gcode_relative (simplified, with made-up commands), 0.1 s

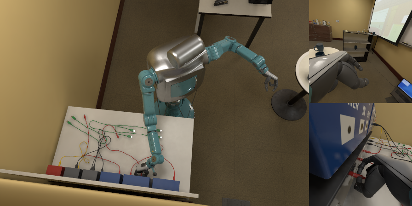R 546 -525 29, 43 -29 -86, -55 -83 0, 1, tips 17 34 107, 24 55 110, 7 45 62. L 390 559 232, 69 -33 -64, -42 -91 0, 17, tips 15 -25 124, 15 -69 125, 6 -43 74. Base. Camera 755 -426 1781, -36 11 -92, 39 92 -4

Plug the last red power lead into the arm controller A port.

T1 G91 G1 X0.0 Y0.0 Z0.0 A0.0 B0.0 C0.0 S3.9
T1 M100 (thumb) 0.4 -1.2 0.2
T1 M100 (index) 0.8 1.4 0.2
T2 G91 G1 X0.0 Y0.0 Z0.0 A0.0 B0.0 C0.0 S16.9
